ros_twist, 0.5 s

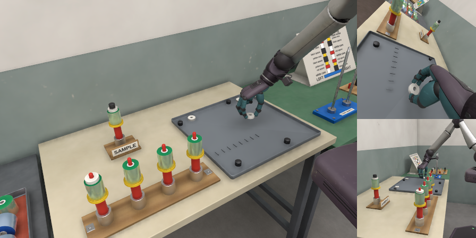R 501 173 75, 0 1 -100, 15 99 1, 27, tips 15 23 125, 24 65 126, 6 66 125, -10 40 60, -21 40 55. Base. Camera -308 597 628, 83 -14 -53, -21 -97 -7

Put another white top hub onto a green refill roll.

twist: {linear: {x: -0.112, y: 0.192, z: 0.092}, angular: {x: -0.01, y: 0.00, z: 0.02}}
gripper: {position: 0.012}
thumb: {thumb_x: 0.000, thumb_y: 0.000, thumb_z: 0.000}
index: {index_x: 0.000, index_y: 0.000, index_z: 0.000}
middle: {middle_x: 0.000, middle_y: 0.000, middle_z: 0.000}
ring: {ring_x: 0.000, ring_y: 0.002, ring_z: -0.003}
little: {little_x: -0.001, little_y: 0.004, little_z: -0.008}
cmd_vel: {linear: {x: 0.000, y: 0.000}, angular: {z: 0.000}}
